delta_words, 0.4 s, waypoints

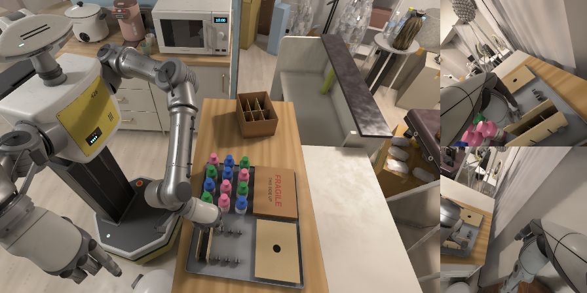R -239 470 115, 0 100 0, 88 0 -48, 71, tips 9 -10 133, 17 108 136, 6 47 81, -11 43 72. L -34 772 267, 10 100 -1, -99 10 13, 4, tips 16 -36 135, 17 -65 136, 7 -47 80, -11 -43 71. Base. Camera 900, 0 78 62, 100 0 0

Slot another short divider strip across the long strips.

R right 0 tipaway 0 open 1t500500500i500505499m500500501r500500500 L left 1 down 12 near 7 tipnear 1 open 1t500500500i500500500m500500500r500500499 B500500500
